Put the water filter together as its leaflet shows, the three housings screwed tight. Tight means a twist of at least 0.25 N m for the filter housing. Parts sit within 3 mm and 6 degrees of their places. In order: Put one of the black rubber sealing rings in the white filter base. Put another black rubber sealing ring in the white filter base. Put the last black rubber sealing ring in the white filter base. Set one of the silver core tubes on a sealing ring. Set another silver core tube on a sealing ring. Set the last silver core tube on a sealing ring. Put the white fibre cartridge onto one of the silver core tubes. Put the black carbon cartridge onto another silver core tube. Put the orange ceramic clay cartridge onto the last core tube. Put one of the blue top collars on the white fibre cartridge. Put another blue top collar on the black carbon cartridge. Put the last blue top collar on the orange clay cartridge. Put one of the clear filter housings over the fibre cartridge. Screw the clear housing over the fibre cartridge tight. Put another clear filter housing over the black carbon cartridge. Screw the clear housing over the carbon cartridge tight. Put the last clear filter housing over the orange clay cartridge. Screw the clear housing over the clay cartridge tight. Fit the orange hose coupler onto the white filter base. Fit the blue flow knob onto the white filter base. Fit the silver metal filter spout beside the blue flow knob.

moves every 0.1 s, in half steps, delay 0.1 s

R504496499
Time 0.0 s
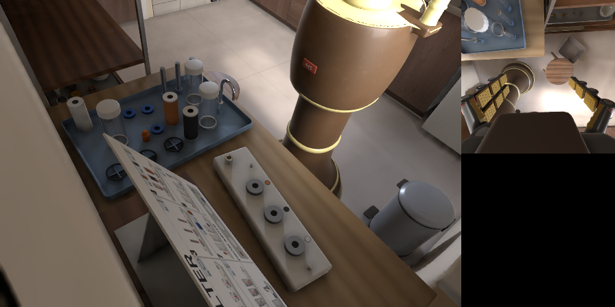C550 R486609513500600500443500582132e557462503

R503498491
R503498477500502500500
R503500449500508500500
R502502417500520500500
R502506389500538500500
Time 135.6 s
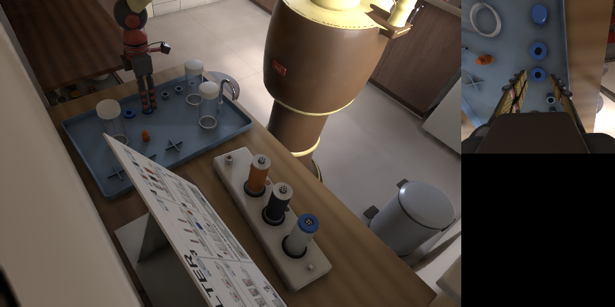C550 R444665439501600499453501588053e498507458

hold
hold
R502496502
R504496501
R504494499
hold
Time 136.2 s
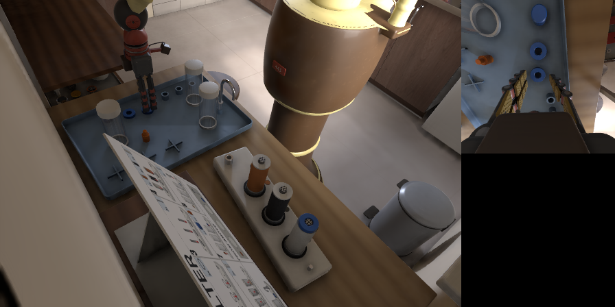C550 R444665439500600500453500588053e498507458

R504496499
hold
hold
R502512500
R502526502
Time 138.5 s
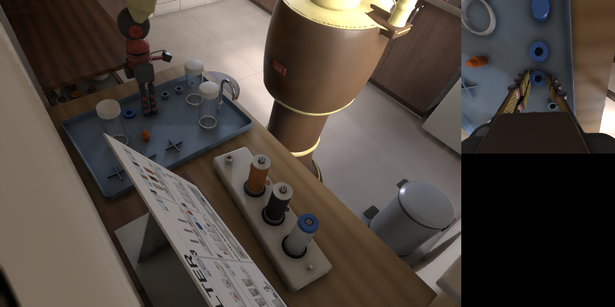C550 R444671439500600500453500588038e497512457

hold
hold
R502482500
R506462497
R516434485
R532416471
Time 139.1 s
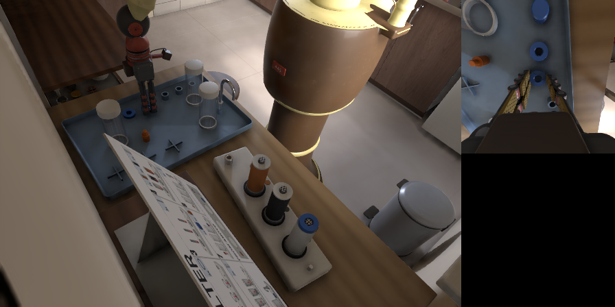C550 R444668439500600500453500588038e498509457

R548410452
R562418438
R570430429
R574436424
R577442422
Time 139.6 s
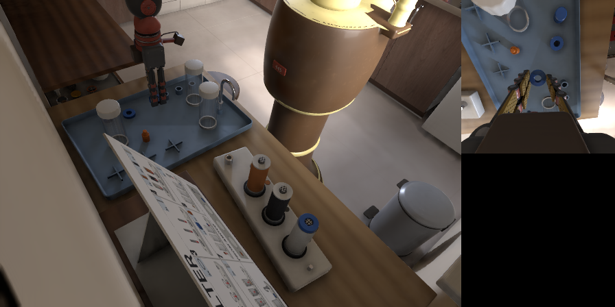C550 R456649426499600500453499588038e510492452

R579448419
R581452419
R579456419
R581458419
R581460417
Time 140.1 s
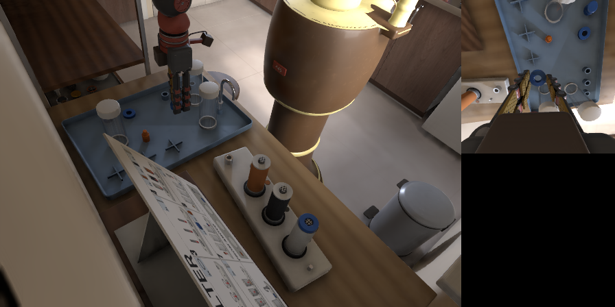C550 R475636406499600500453499588038e526481443

R581462417
R581462419
R581462419
R581462419
R581464419
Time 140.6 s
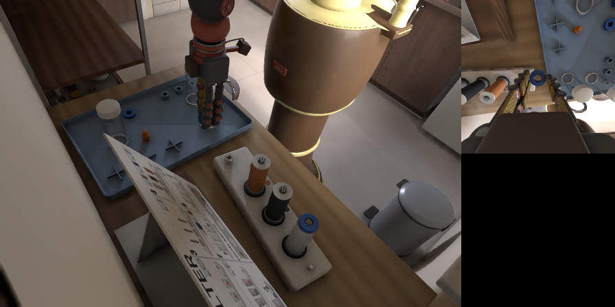C550 R496627385499600500453499588038e540476435

R581466417
R582468415
R582472415
R585478417
R583484417
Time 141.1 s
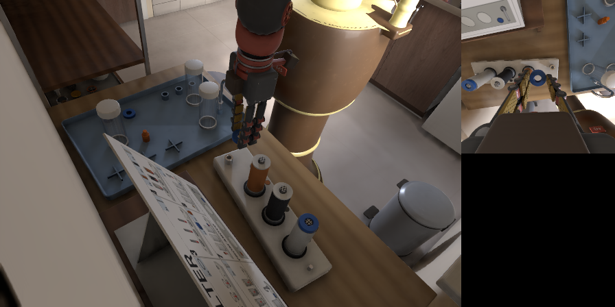C550 R516619363499600500453499588038e552474427

R583498417
R577512422
R562532438
R544544457
R523544480
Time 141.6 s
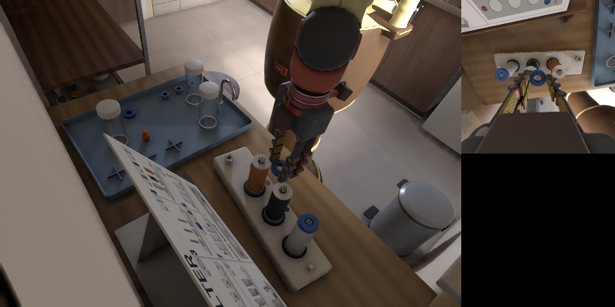C550 R536621343499600501453499588038e561479416

R509530495
R501514504
hold
hold
hold
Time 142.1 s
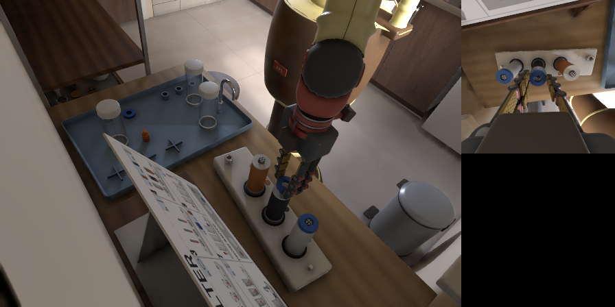C550 R539628340500600500453500588038e562484412

hold
hold
hold
R499496504
hold
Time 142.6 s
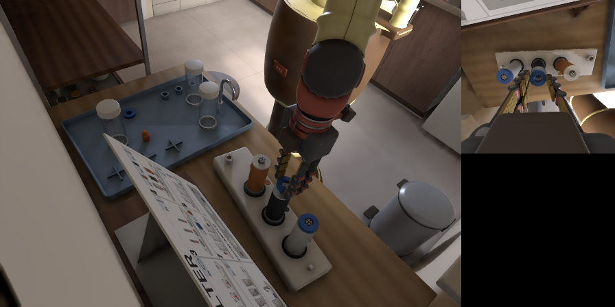C550 R539628340500600500453500588038e562484412

hold
hold
R501500504
R501504504
R501508504
R500510502
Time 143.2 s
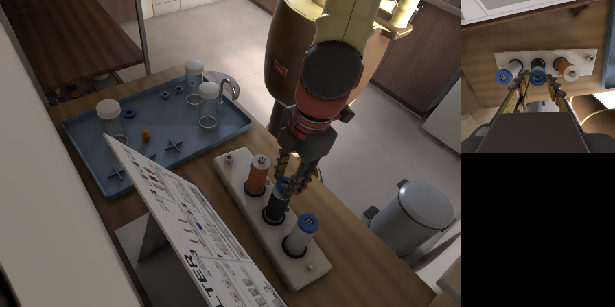C550 R538629340500600500453500588038e562484411

R500508502
R498506500
R500500500
R504500501
R505500503
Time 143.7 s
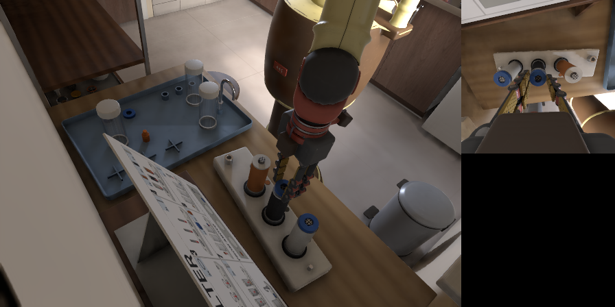C550 R538631340500600500453500588038e561486410

R505500505
R503500508
R501500508
R497500507
R494498503
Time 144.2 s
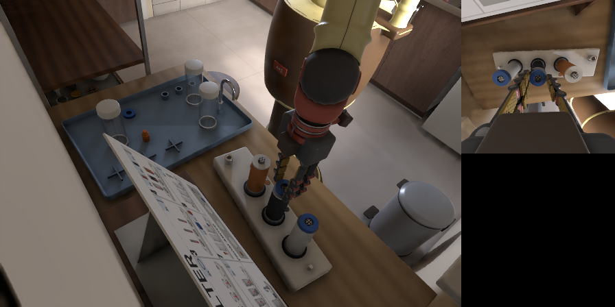C550 R539632340500600500453500588038e561486410

R498496500
R500496498
R502496498
R502496500
R502498502
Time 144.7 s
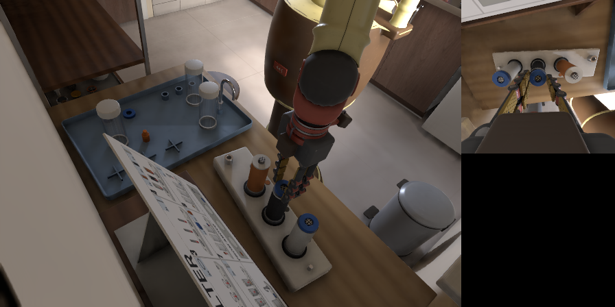C550 R538632340500600500453500588038e561487410

R500502502
R500504502
R500502502
hold
R500500502
hold
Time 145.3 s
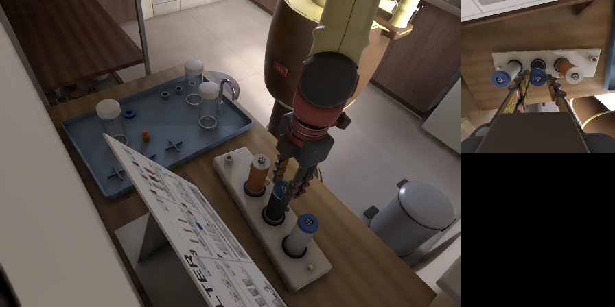C550 R538633340500600500453500588038e561487410

hold
R500500502500500500514
R500500502500500500512
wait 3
R501494506
R501486506
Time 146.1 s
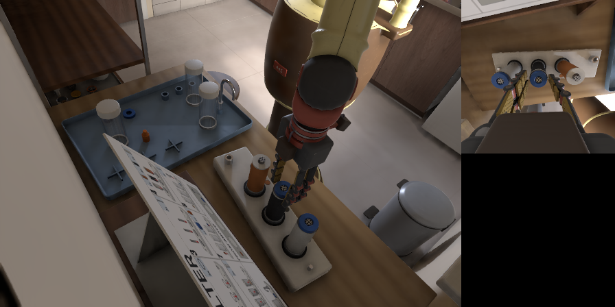C550 R538634340500600500453500588050e561487409

R499474506
R490462512
R475452524
R454456541
R432468561
